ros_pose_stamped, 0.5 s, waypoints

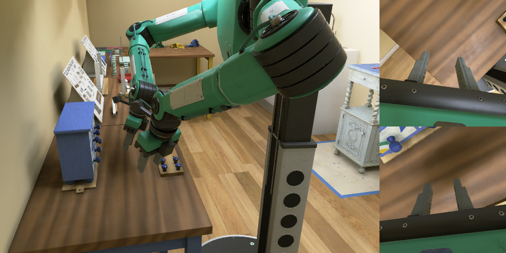R 483 -9 100, 34 -2 -94, -19 -98 -4, 36. L 390 297 185, 29 -31 -90, -74 -68 0, 46. Base. Camera 343 1092 625, -7 -92 -39, -100 7 1
right_pose: {position: {x: 0.4829, y: -0.0093, z: 0.0997}, orientation: {x: -0.980, y: 0.097, z: -0.172, w: 0.006}}
right_gripper: {position: 0.0363}
left_pose: {position: {x: 0.3900, y: 0.2972, z: 0.1851}, orientation: {x: 0.893, y: -0.392, z: 0.200, w: 0.087}}
left_gripper: {position: 0.0462}
base: {forward: 0.0000, left: 0.0000, turn_left: 0.000}

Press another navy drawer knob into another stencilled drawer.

right_pose: {position: {x: 0.4218, y: -0.0148, z: 0.0841}, orientation: {x: -0.967, y: 0.237, z: 0.081, w: 0.043}}
left_pose: {position: {x: 0.3900, y: 0.2970, z: 0.1851}, orientation: {x: 0.894, y: -0.393, z: 0.200, w: 0.087}}
